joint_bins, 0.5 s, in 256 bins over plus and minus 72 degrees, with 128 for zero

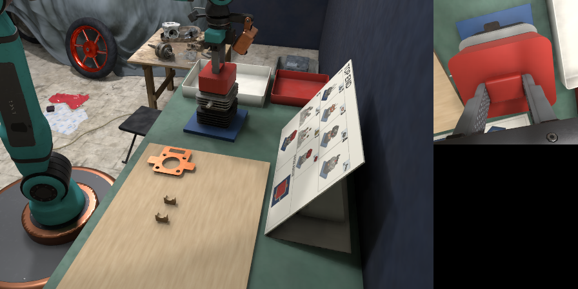R joints -6 -1 99 0 82 31, 642 66 982, 0 0 -100, 41 91 0, 40. Camera 544 -861 1442, 8 77 -63, 100 -10 0

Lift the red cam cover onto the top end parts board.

131 126 119 128 139 125 0
